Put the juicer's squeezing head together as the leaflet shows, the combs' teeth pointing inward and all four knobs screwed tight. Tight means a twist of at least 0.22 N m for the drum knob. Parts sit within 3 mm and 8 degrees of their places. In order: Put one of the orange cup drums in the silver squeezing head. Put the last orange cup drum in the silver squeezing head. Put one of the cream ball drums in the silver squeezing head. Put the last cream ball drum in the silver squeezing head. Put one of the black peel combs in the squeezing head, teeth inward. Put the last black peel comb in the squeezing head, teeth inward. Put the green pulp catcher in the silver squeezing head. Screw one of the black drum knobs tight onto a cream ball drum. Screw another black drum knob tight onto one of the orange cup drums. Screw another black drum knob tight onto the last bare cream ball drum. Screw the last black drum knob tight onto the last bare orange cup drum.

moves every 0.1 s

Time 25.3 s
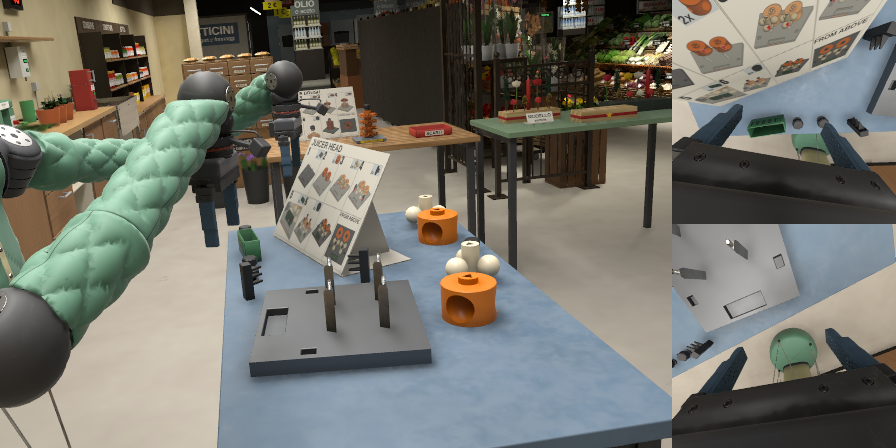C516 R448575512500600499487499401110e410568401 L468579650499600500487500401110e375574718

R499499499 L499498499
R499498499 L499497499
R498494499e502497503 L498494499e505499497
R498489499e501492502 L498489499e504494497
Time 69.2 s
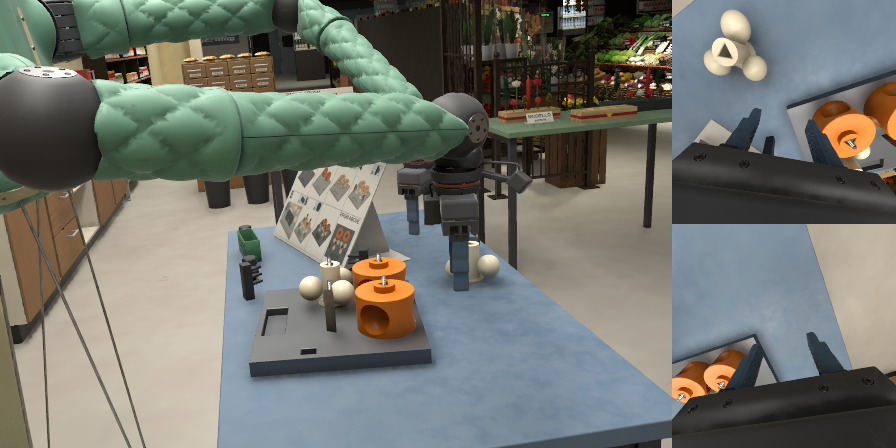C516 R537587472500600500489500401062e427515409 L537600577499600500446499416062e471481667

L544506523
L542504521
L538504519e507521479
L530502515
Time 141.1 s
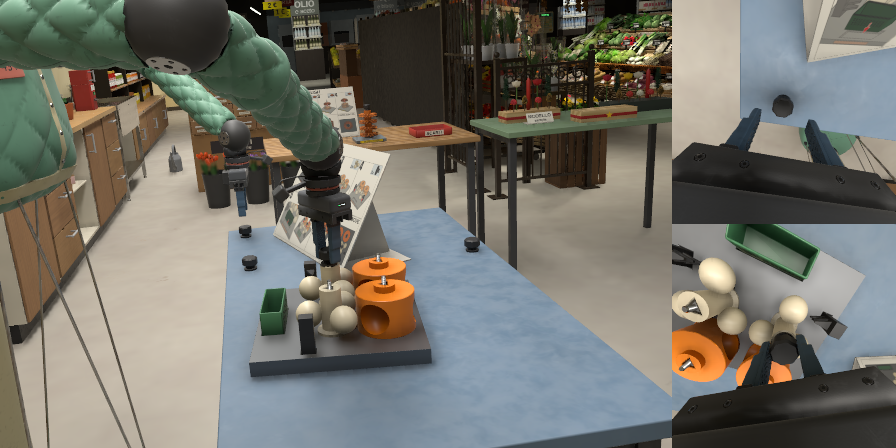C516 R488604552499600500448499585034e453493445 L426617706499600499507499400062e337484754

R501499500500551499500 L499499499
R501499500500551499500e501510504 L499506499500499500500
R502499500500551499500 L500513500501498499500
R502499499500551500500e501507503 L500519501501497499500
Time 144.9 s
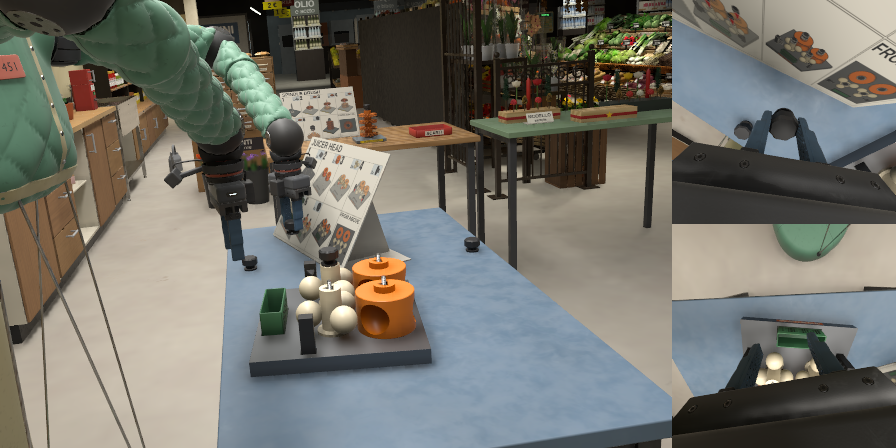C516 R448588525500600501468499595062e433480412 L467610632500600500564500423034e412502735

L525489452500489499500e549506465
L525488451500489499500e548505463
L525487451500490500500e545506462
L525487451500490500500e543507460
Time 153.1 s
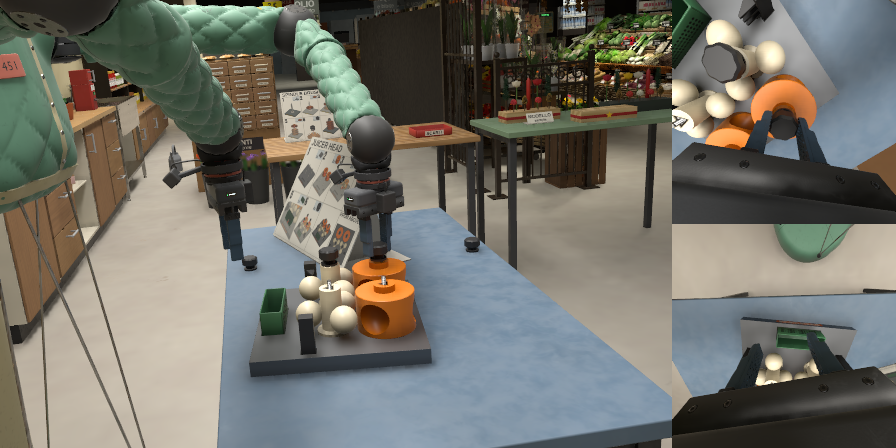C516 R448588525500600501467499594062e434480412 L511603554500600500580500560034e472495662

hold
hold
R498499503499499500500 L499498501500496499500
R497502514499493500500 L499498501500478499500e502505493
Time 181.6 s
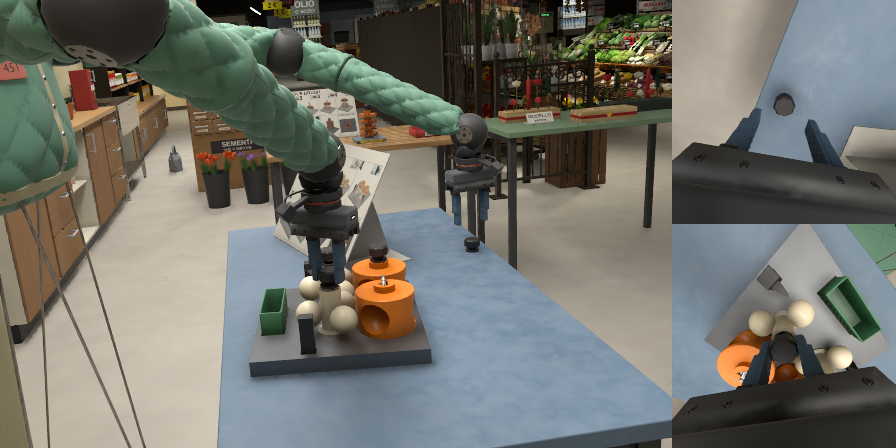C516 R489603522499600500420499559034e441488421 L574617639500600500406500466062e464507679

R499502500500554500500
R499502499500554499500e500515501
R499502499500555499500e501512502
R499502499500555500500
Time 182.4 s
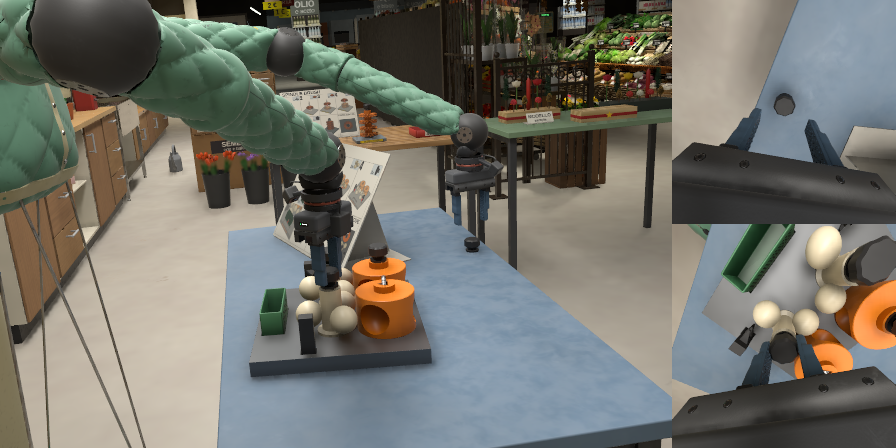C516 R489603522500600501566500575034e438495418 L574616639500600500406500466062e464506679

R499502498500556500500e500515502
R499502498500554500500
R499502499500551500500e501513503
R499502499500532500500
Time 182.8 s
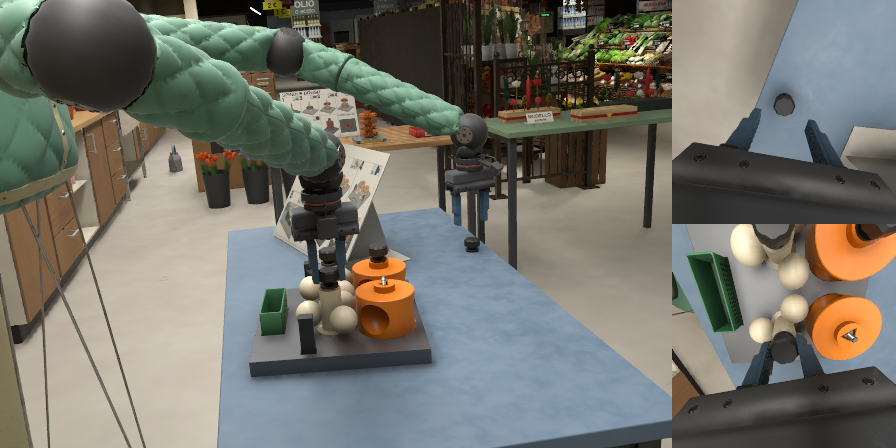C516 R489603522500600500599500510034e437499417 L574617639500600500406500466062e464507679

R499502499500512500500
hold
hold
R499502498500500500514
R499502498500500500512
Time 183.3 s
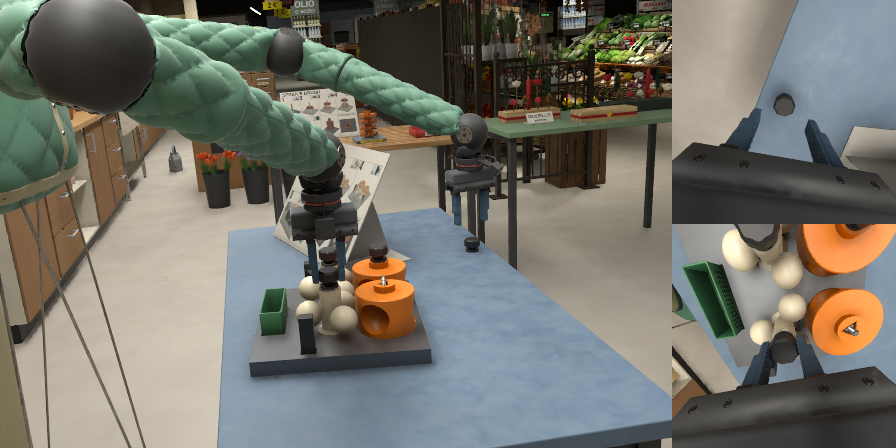C516 R489603522500600500600500506034e437499417 L574617639500600500406500466062e464507679

hold
hold
R498498499500497500500
R498497500500479500500
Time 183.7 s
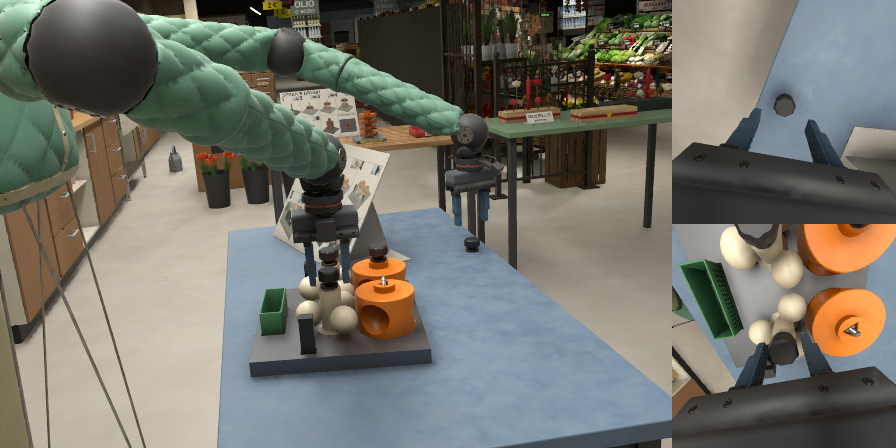C516 R489604522500600500600500508046e437499417 L574617639500600500406500466062e464506679

R498497500500459499500e505496506
R499497499500450499500
R499498499500449500500
R499499500500449500500e506495507
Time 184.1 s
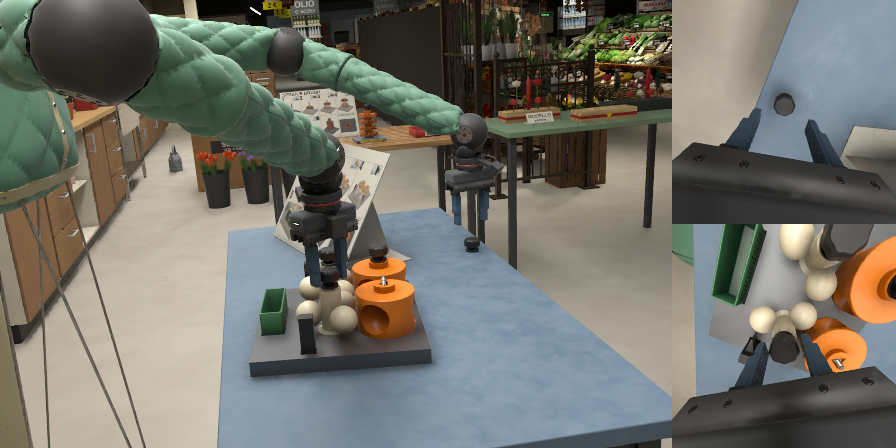C516 R489603522501600500578499562046e438496418 L574616639500600500406500466062e464506679

R499498500500448500500
R499497500500448500500
R499497500500448500500e507495509
R498498499500448500500
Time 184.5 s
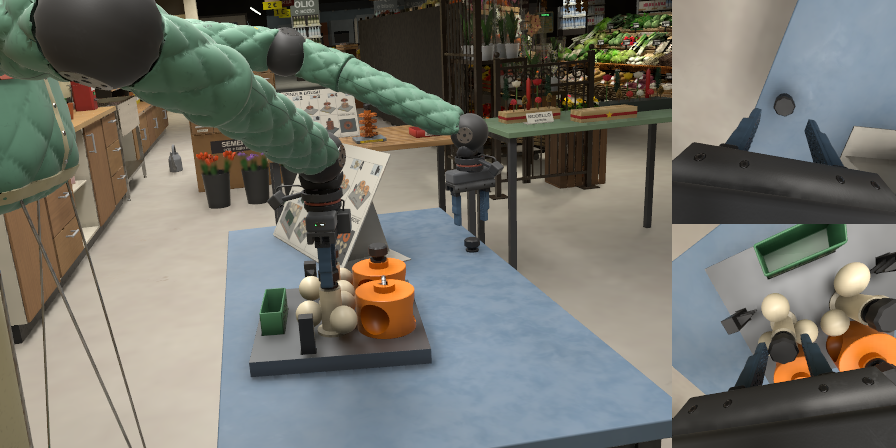C516 R489603522500600500511500599046e439492419 L574617639500600500406500466062e464507679

R499497500500449500500
R498498499500449500500e505498507
R498498499500448500500
R499498499500449500500e506496508
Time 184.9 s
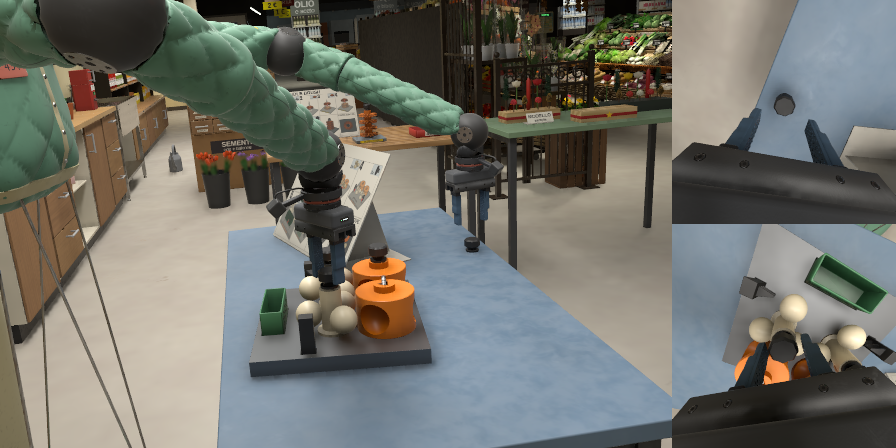C516 R489602522499600500430500571046e440489420 L574616639500600500406500466062e464506679

R499499499501449500500
R499498499501449500500e504500506
R498499499500450500500
R498499499500448500500e506499507
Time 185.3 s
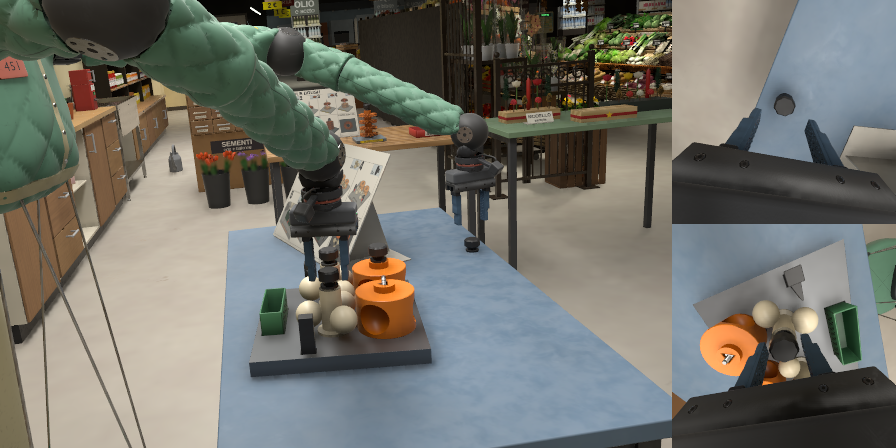C516 R489602522499600500401499512046e441486421 L574616639500600500406500466062e464506679

R499500499500448500500
R500498500500448500500e505498507
R498499500500449500500
R499498499500448500500e505497507
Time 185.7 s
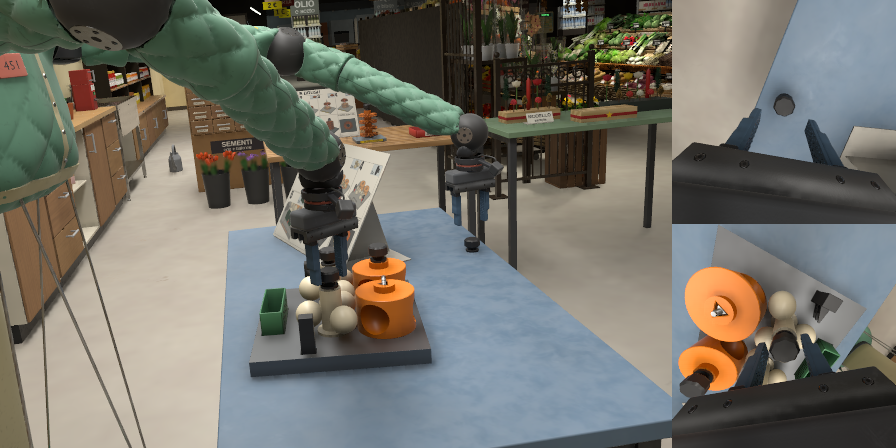C516 R489602522500600499429499430046e442484423 L574617639500600500406500466062e464506679

R499499499500449500500
R499498499500448500500
R498500499500453500500
R499499499500471500500
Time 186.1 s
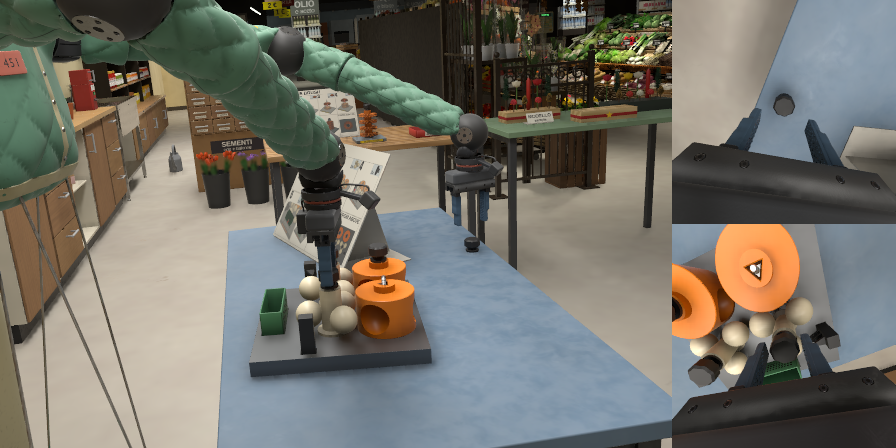C516 R489602522500600499497499400046e442482424 L574617639500600500406500466062e464506679

R499499499500490500500
hold
hold
R498498499500500500485
hold
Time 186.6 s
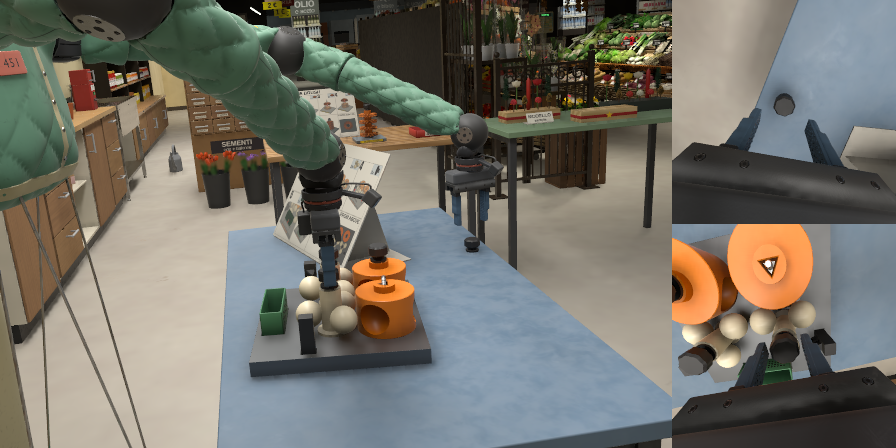C516 R489602522500600499506499400046e442482424 L574617639500600500406500466062e464506679

hold
R499499500
R499499500500504500495
R499499500500522500500
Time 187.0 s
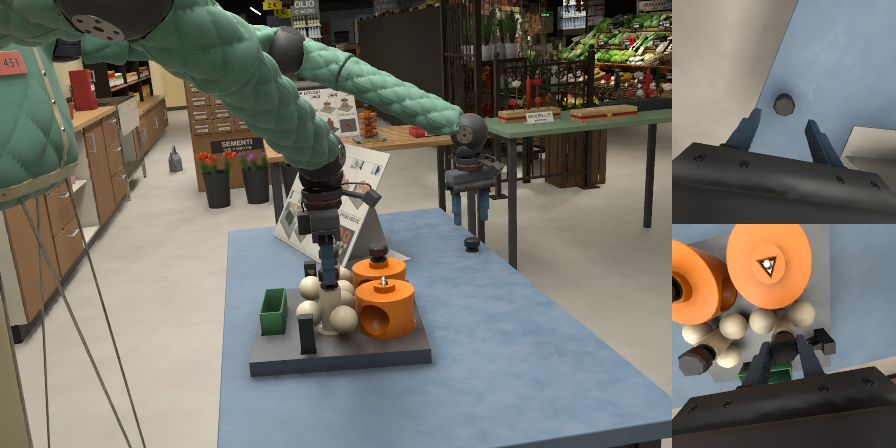C516 R489602522500600499503499400035e442482424 L574616639500600500406500466062e464506679

R499499499500541499500
R499499499500550499500e501509501
R499499499500552500500
R499499499500552500500
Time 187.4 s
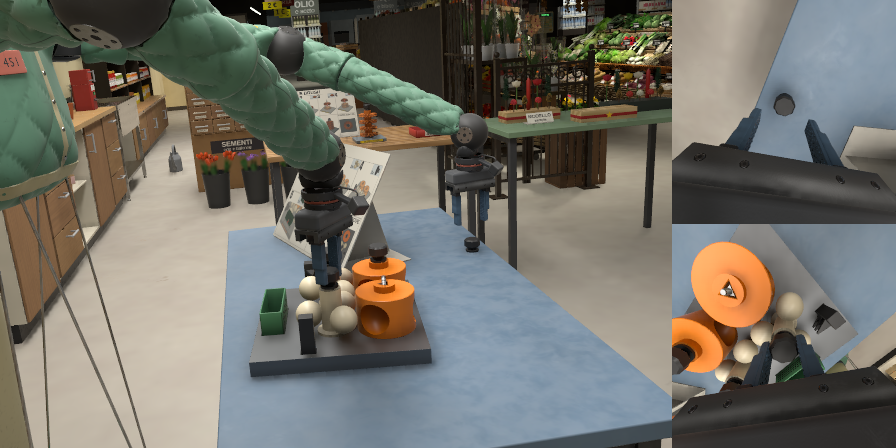C516 R489602522499600499439499421035e442484423 L574616639500600500406500466062e464506679

R499499500500551500500e502512503
R500499500500552500500
R500500500500552499500
R500500500500551499500e502511503
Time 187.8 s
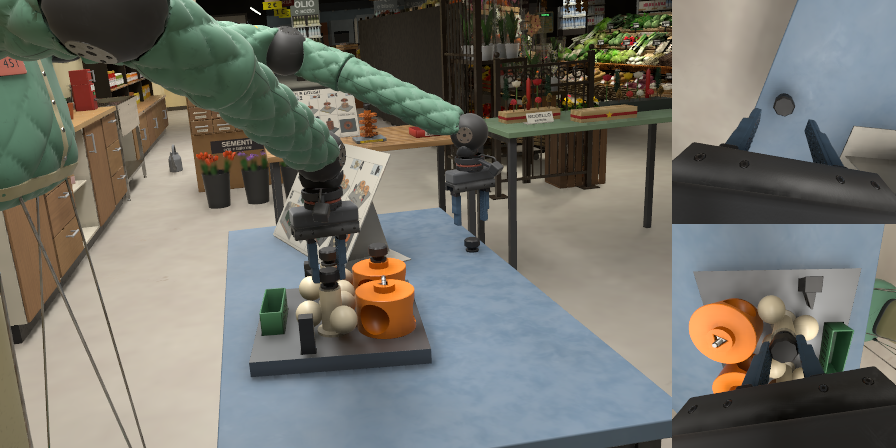C516 R489602522499600500401499488035e441487421 L574616639500600500406500466062e464506679

R500500499500551499500
R500500499500551499500
R500500499500551500500e501511502
R500500499500551499500
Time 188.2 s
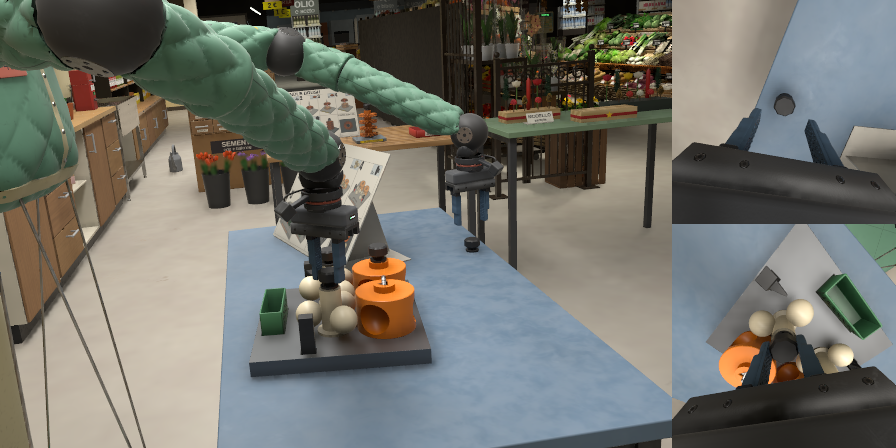C516 R489602522499600500421499561035e440490420 L574616639500600500406500466062e464506679

R500500499500552499500
R500500499500552499500e500512501
R500500499500551500500
R500500499500552500500
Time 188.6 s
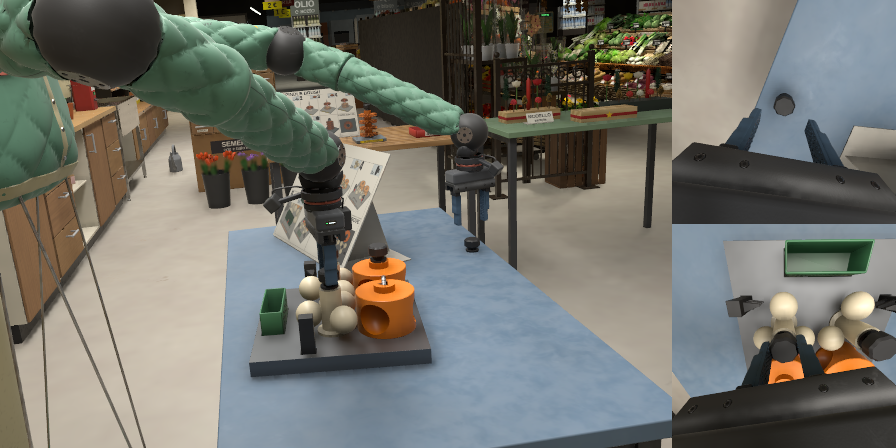C516 R489602522499600501487499599035e439493419 L574616639500600500406500466062e464506678

R500500499500552499500e501513503
R500500499500552499500
R500500499500552500500
R500500499500551500500e501511503
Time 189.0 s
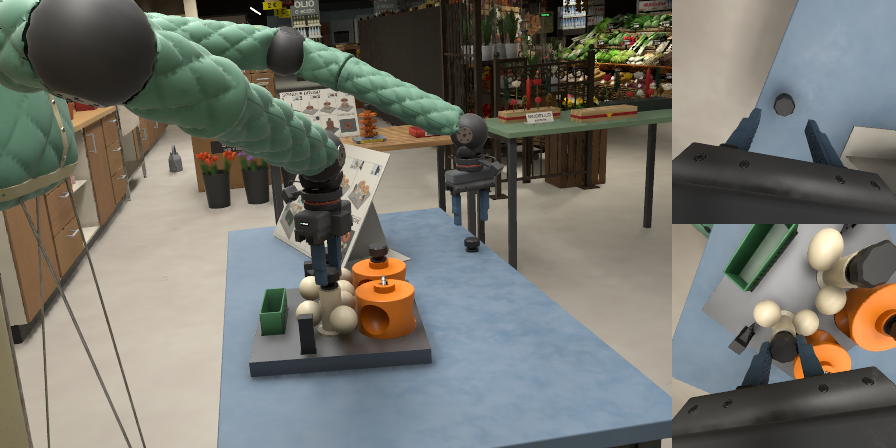C516 R489602522500600501562500578035e437498417 L574617639500600500406500466062e464506678

R500500499500551500500
R500500499499551500500
R500500499499548500500
R500500499500529499500e501509503
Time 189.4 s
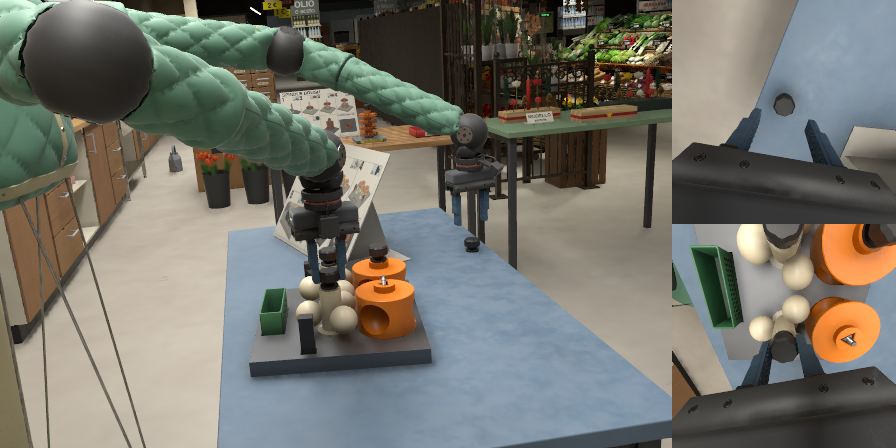C516 R489602522500600500599500515035e436502416 L574617639500600500406500466062e464506678

R499499499500511499500
hold
hold
R500499499500500500514
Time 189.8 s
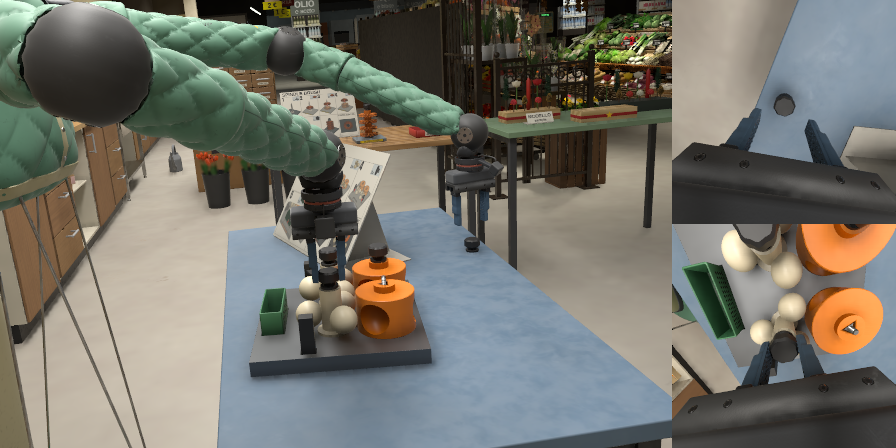C516 R489602522500600500600500505035e436502416 L574617639500600500406500466062e464506678

R500499499500500500511
hold
hold
R498499499500496499500
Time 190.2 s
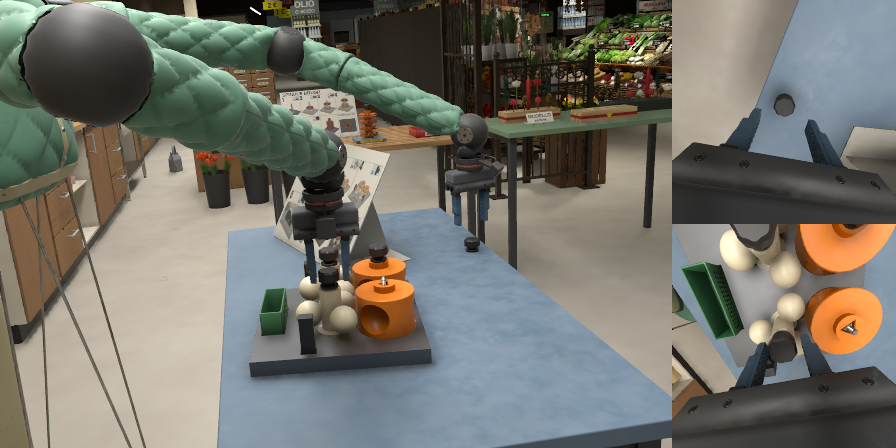C516 R489603522500600500600500506046e436502416 L574617639500600500406500466062e464506679

R498499499500478499500
R498498499500459500500e506496507
R499498500500450500500
R499498500500449500500e507494508
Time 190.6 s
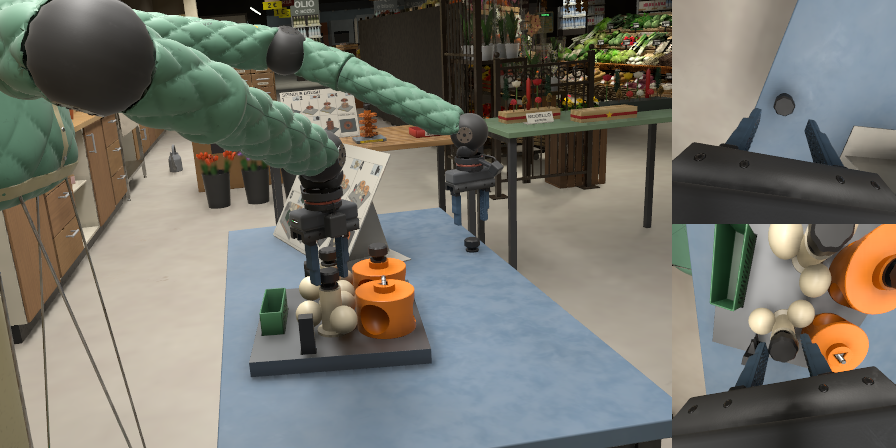C516 R489603522500600500578500562046e437499417 L574616639500600500406500466062e464506679

R499499499500449500500
R499499499500449500500e506495507
R498499499500449500500
R499498499500449500500e506494507
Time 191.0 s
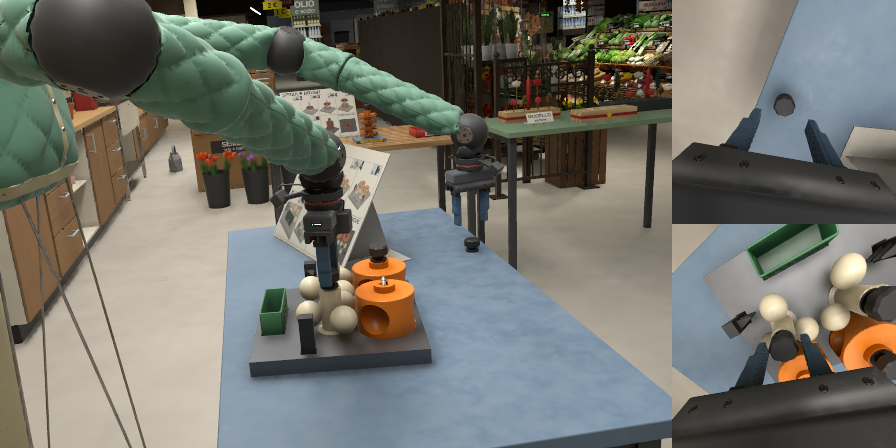C516 R489603522500600500521500598046e438495418 L574617639500600500406500466062e464506679

R499499499500449500500
R499498499500448500500
R498499500500449500500e505496506
R498499500501450500500
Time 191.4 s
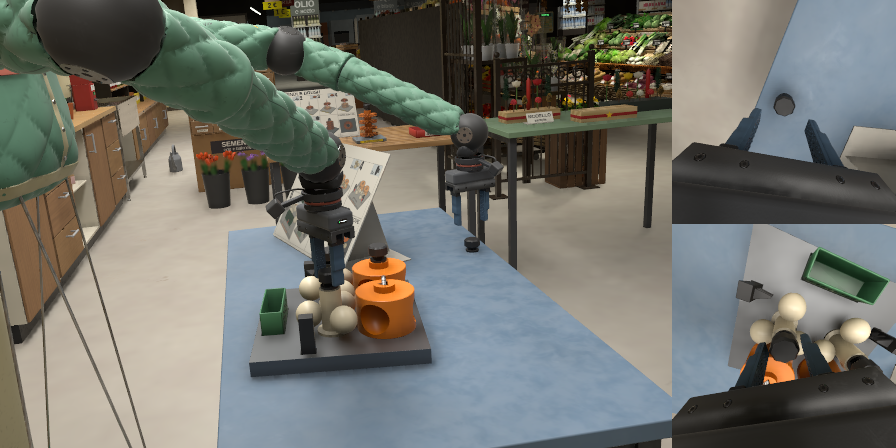C516 R489603522500600500445500584046e439491419 L574617639500600500406500466062e464506679

R499498499500450500500e506496508
R499498499500448500500
R499499499500448500500
R498499499500448500500e505499507
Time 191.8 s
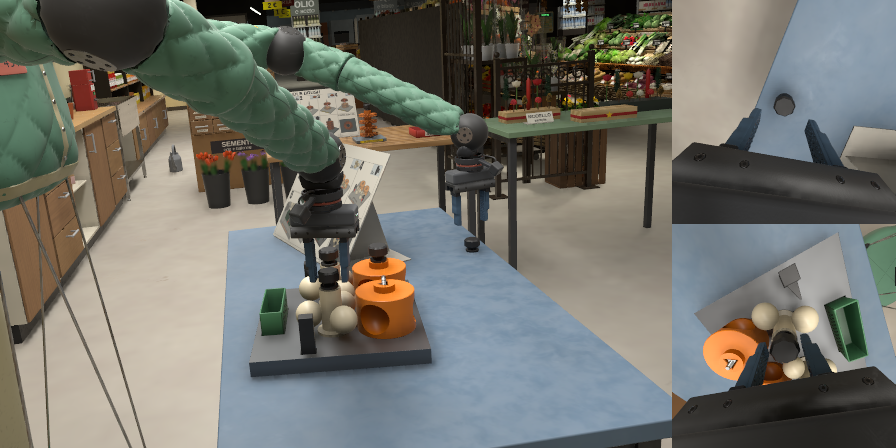C516 R489603521500600500401500512046e440489421 L574617639500600500406500466062e464506679

R499498499500449500500
R499498499500449500500e506496508
R498499499500449500500
R499498500500449500500
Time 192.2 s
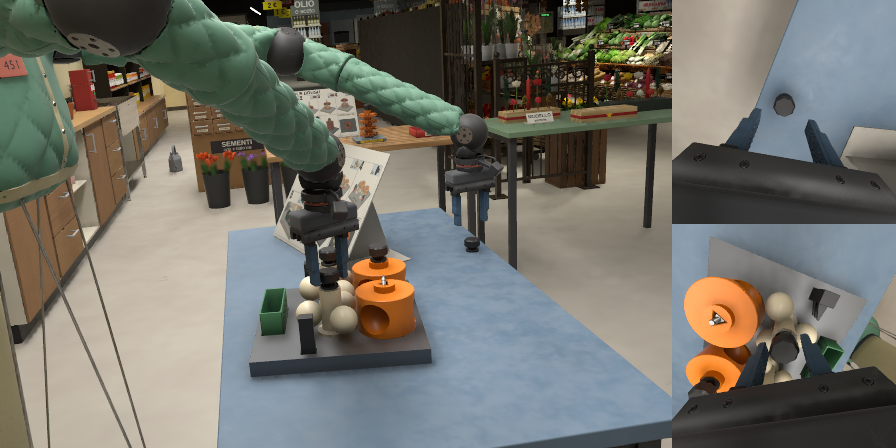C516 R489603522500600499421500438046e441485422 L574617639500600500406500466062e464506679

R499498500500449500500e505499507
R498499499500448500500
R498499499500449500500e505498507
R499499499500452500500
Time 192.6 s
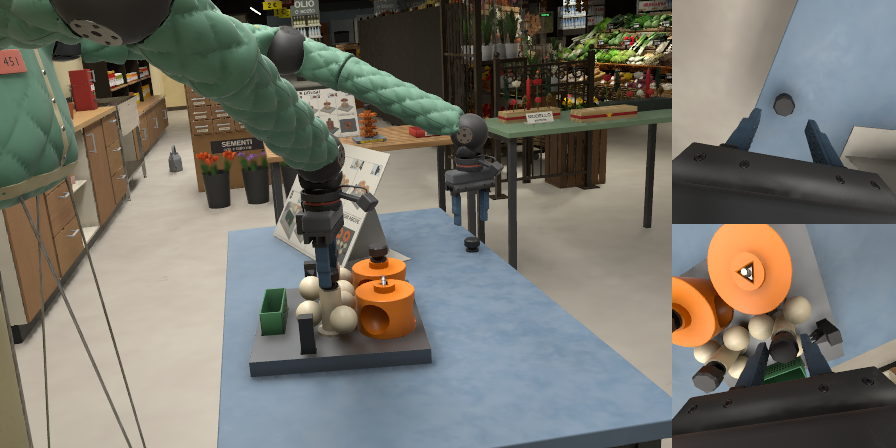C516 R489602522500600500488500401046e442483423 L574616639500600500406500466062e464506679

R499498499500471500500
hold
hold
R499499499500500500500
hold
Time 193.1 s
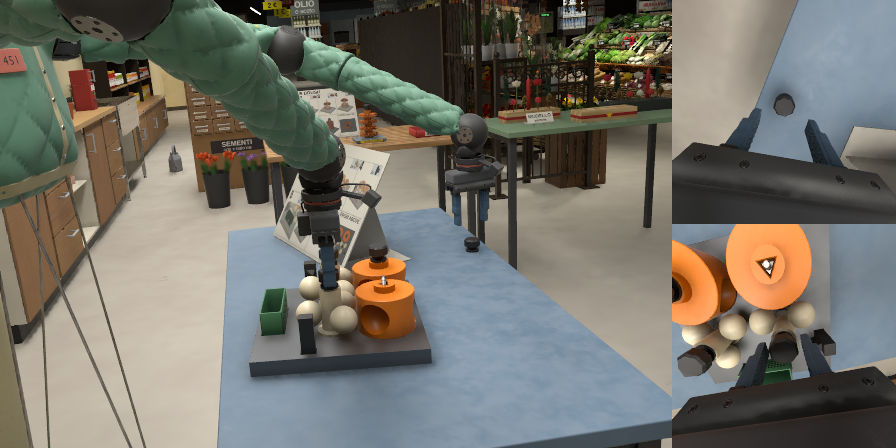C516 R489603522500600499505499400046e442482423 L574617639500600500406500466062e464505678

hold
R498499499500500500486
hold
hold
hold
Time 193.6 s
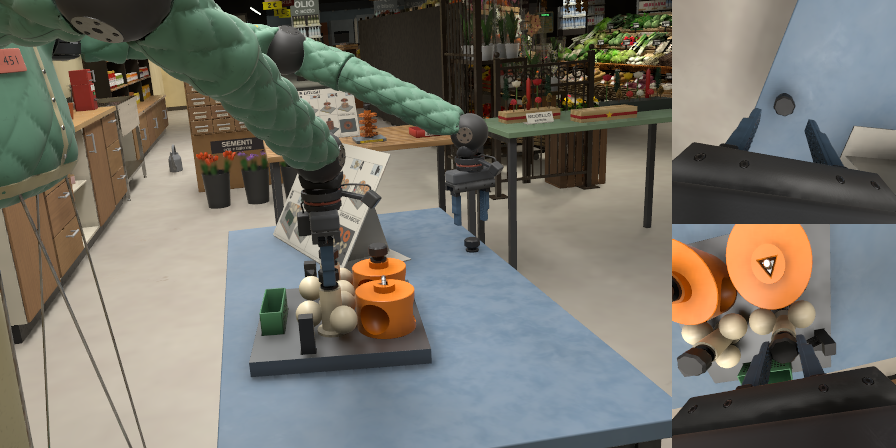C516 R489603522500600500505500400035e442482423 L574617639500600500406500466062e464505678

R499498499500504500495
R499498499500522500500
R499498499500541500500e502507503
R499498498500550500500
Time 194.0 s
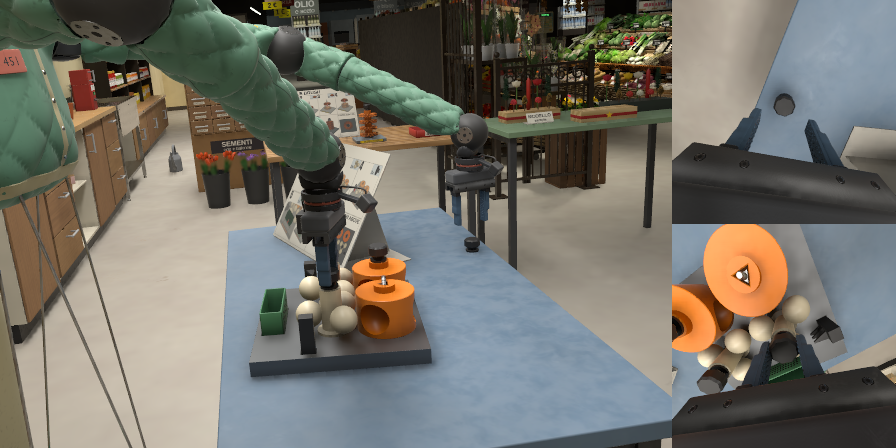C516 R489603522500600500473499404035e442483423 L574617639500600500406500466062e464505678

R499498499500551500500
R499498499500551500500e501510501
R499498499500551500500
R498498499500551500500
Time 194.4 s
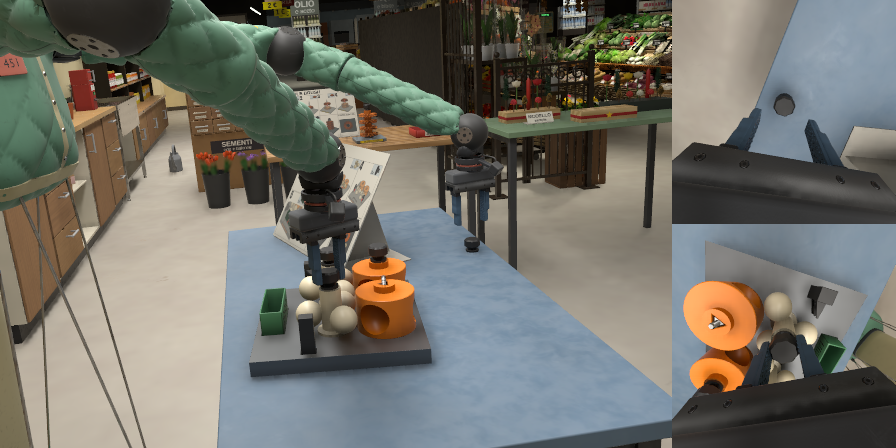C516 R489603522499600500409499459035e441485422 L574617639500600500406500466062e464506679

R498498499500552500500e501512502
R499498499500552500500
R499498500500551500500e502510503
R499498499500551500500
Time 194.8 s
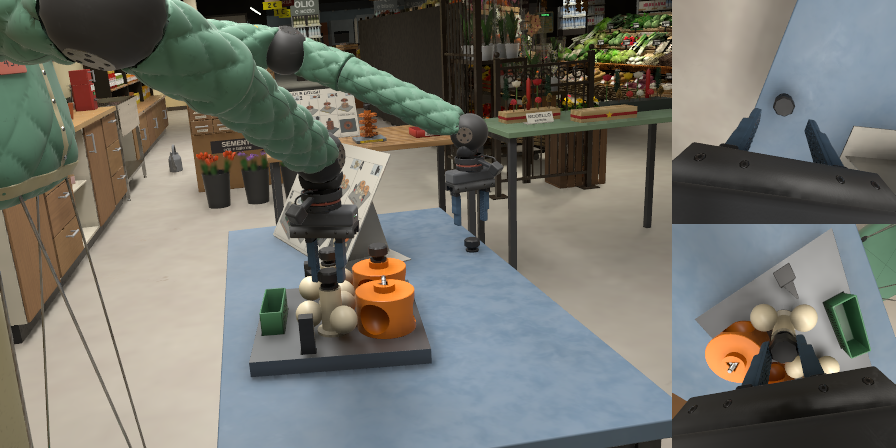C516 R489603522499600500407499536035e440488420 L574617639500600500406500466062e464506679

R499499499500551500500
R499499499500552500500e501510502
R499499499500552500500
R499499499500551500500
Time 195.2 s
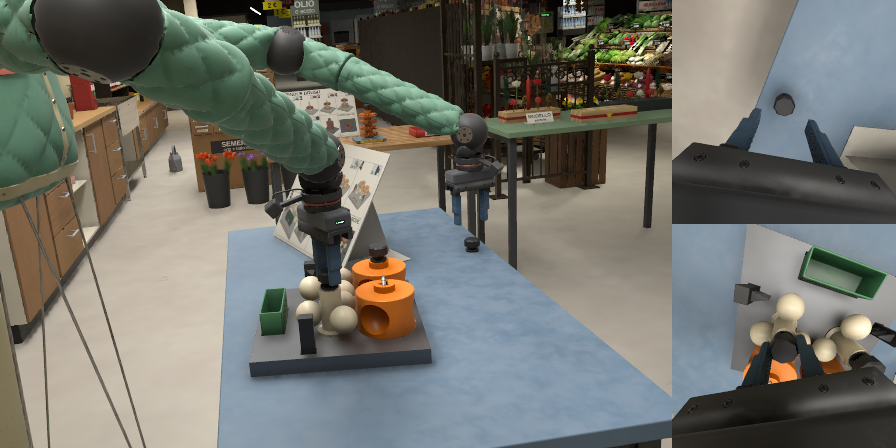C516 R489603522500600501460499591035e439491419 L574617639500600500406500466062e464506679

R499499499500552500500e500513501
R499499499500551500500
R499499499500552500500
R499499499500551500500e501512503
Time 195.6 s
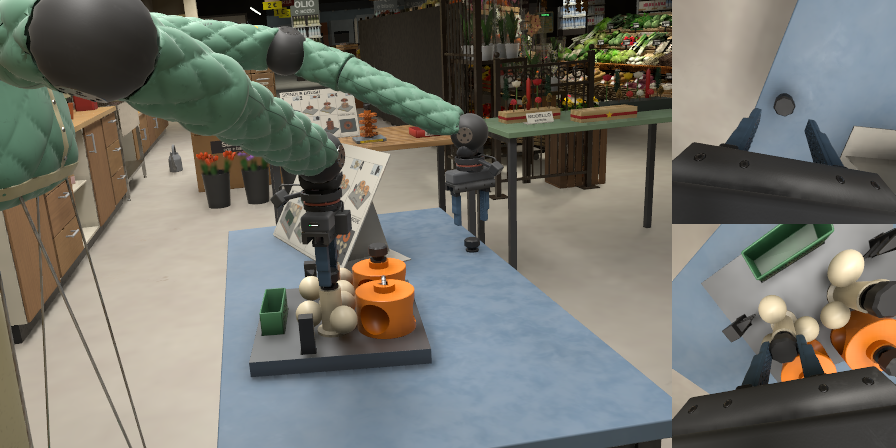C516 R489603522500600501537499593035e438496418 L574617639500600500406500466062e464506679

R500499499500552500500
R500498499500550500500e501512503
R500498499500551500500
R500498499500552500500e500512502
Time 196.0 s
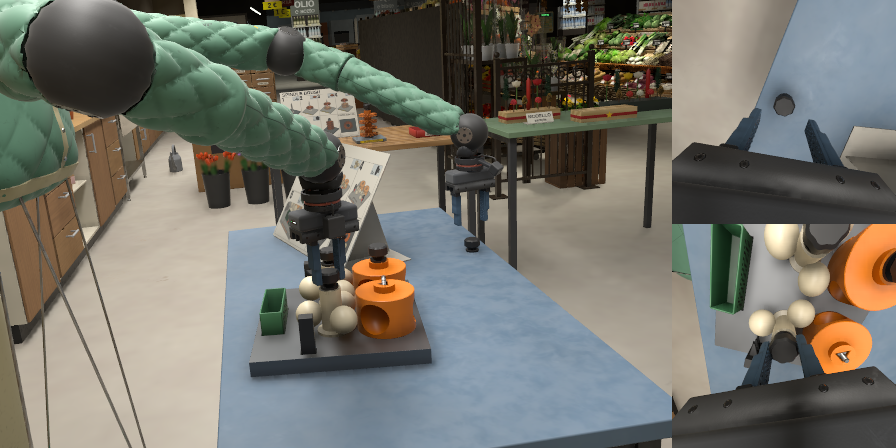C516 R489603522500600500591500541035e437500417 L574617639500600500406500466062e464506679

R500499499500548500500
R500499498500531500500
hold
hold
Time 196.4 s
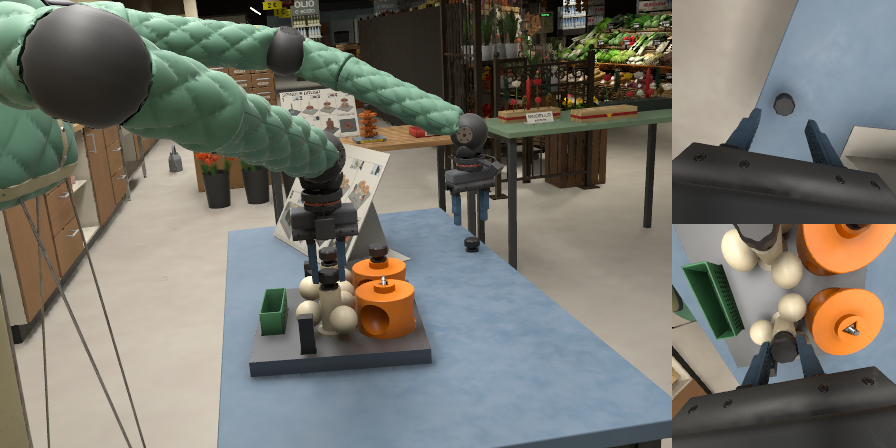C516 R489603522500600500600500505035e436502416 L574617639500600500406500466062e464506679

R500498499500500500500
hold
R499498499500500500514
R499498499500499500511
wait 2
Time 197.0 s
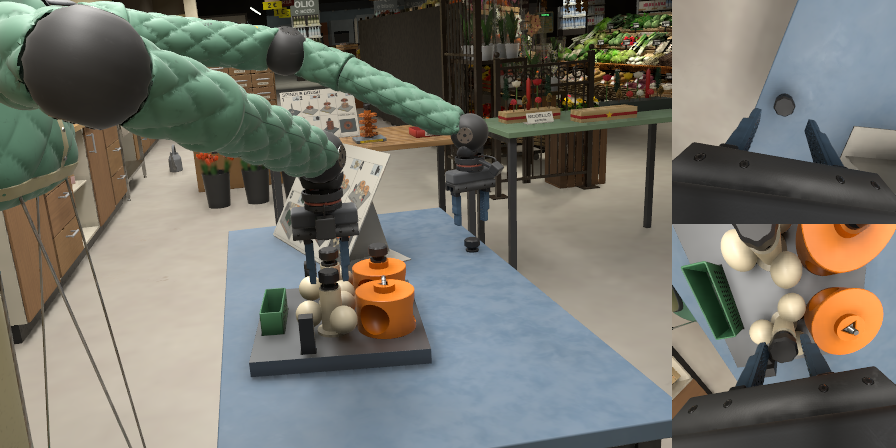C516 R489603522500600500600500505045e436502416 L574617639500600500406500466062e464506679

R498499499500496500500
R498499499500478500500e505498506
R499499500500459500500
R499498500500450499500e507494508
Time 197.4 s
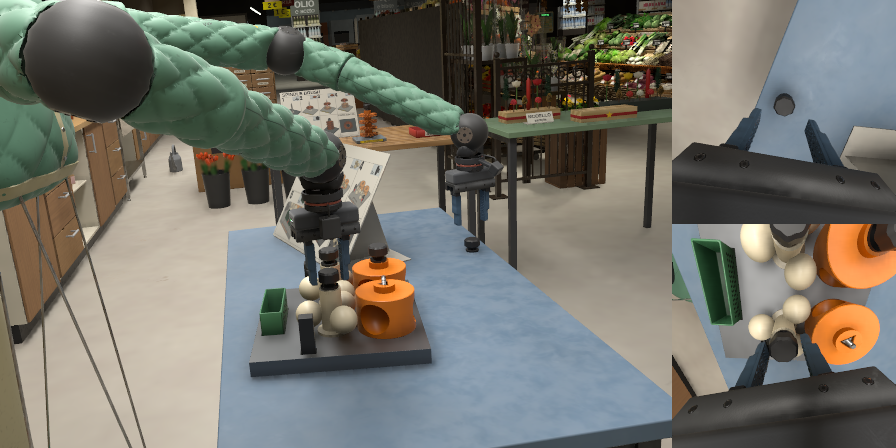C516 R489603522500600500593500536046e436500417 L574616639500600500406500466062e464506679

R498499499500448500500
R499499499500448500500e507494508
R499499499500449500500
R499498499500449500500
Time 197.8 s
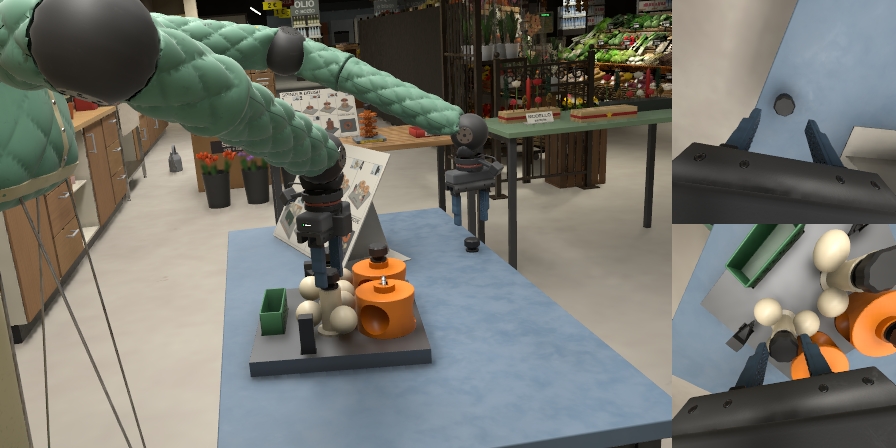C516 R489603522500600500540500592046e438496418 L574617639500600500406500466062e464506679

R498499499501449500500e505495506
R498499500501449500500
R499498500500449500500
R499499499500449500500e506497508
